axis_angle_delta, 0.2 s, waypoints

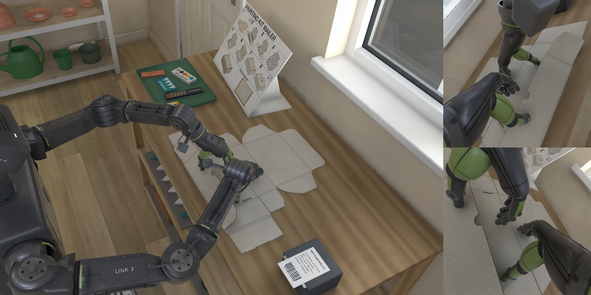R 661 -58 814, 3 1 -100, 75 66 3, 96, tips 14 -13 123, 21 106 124, 4 109 125, -12 107 122, -28 104 102. L 600 29 846, -1 1 -100, -83 55 1, 58, tips 19 -7 124, 21 -80 125, 4 -80 125, -12 -81 122, -27 -83 109. Base. Camera 192 -769 1843, 34 62 -71, 89 -46 2

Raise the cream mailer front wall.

right position: -0.2 0.0 -1.9; rotation: 0.16 0.97 0.19 0.8; gripper: 9.0; thumb: 0.5 0.6 0.2; index: 0.0 0.0 0.0; middle: 0.2 -0.4 0.1; ring: 0.0 0.0 0.0; little: 0.0 0.0 0.0
left position: 0.3 0.1 -1.1; rotation: -0.22 -0.94 -0.25 0.7; gripper: 4.3; thumb: -0.6 -1.9 -0.2; index: 0.0 0.0 0.0; middle: 0.0 0.0 0.0; ring: 0.0 0.0 0.0; little: 0.0 0.0 0.0
base: 0.0 0.0 0.0
